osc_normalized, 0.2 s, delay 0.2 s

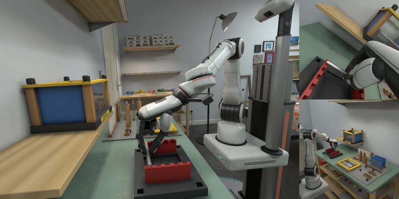R 580 350 91, 22 1 -98, 98 0 22, 0, tips 22 54 176, 23 81 178, 9 65 89, -14 61 80, -31 59 72. Base. Camera 599 813 342, -7 -98 -18, -100 8 -5

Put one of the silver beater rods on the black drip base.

[0.004, 0.000, -0.010, 0.000, 0.000, 0.000, 1.00, 0.000, 0.000, 0.000, 0.000, 0.000, 0.000, 0.000, 0.000, 0.000, 0.000, 0.000, 0.000, 0.000, 0.000, 0.000, 0.000, 0.000, 0.000]
